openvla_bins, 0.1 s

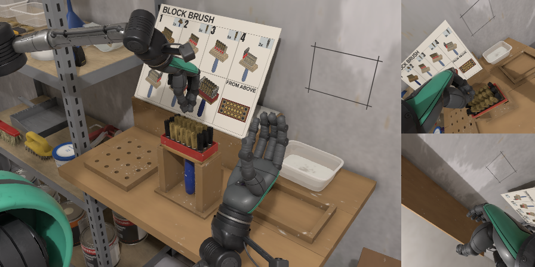R 99 -1 640, -6 -87 -48, 64 -40 65, 74, tips 15 2 124, 21 91 125, 4 92 125, -13 93 121, -28 94 107. L -33 -62 917, 2 86 51, -63 41 -66, 0, tips 16 -44 124, 24 -51 125, 5 -47 123, -10 -43 56, -22 -42 51. Base. Camera 692, -1 -85 -53

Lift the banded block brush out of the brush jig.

128 128 128 129 127 129 197 128 128 128 128 128 128 128 128 128 128 128 128 128 128 128 129 129 127 128 128 128 0 128 128 128 128 128 128 128 128 128 128 128 128 128 128 128 128 128 128
